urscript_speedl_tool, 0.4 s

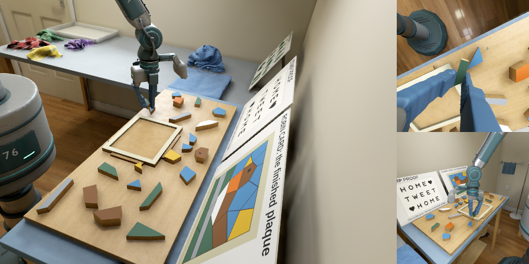R -138 479 830, 0 100 0, 88 0 48, 15. Camera 554, 5 58 81, 100 -9 0

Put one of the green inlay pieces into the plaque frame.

speedl(in_tool([-0.041, -0.054, 0.001, 0.00, 0.02, 0.71]), a=5)
rq_move(223)
